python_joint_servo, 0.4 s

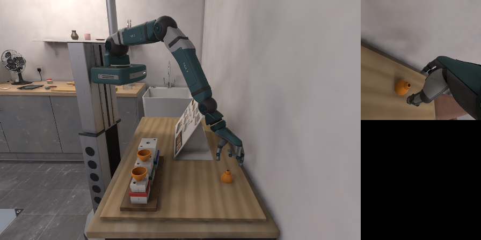R joints 24 73 76 -6 -16, 672 -267 106, -4 -17 -99, 98 -19 0, 49, tips 15 3 124, 15 91 125, 6 44 74. Torso joints 896. Base. Camera 626 -952 528, -21 91 -36, 97 24 2
arm.servo_j([0.419, 1.266, 1.322, -0.110, -0.282])
arm.gripper.move(0.049)
arm.move_thumb(0.015, 0.003, 0.124)
arm.move_index(0.015, 0.091, 0.125)
arm.move_middle(0.006, 0.044, 0.074)
torso.move(0.896)
base.move(0.000, 0.000, 0.000)

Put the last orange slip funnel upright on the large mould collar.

arm.servo_j([0.418, 1.274, 1.319, -0.114, -0.281])
arm.gripper.move(0.023)
arm.move_thumb(0.015, 0.021, 0.124)
arm.move_index(0.015, 0.073, 0.125)
arm.move_middle(0.006, 0.043, 0.075)
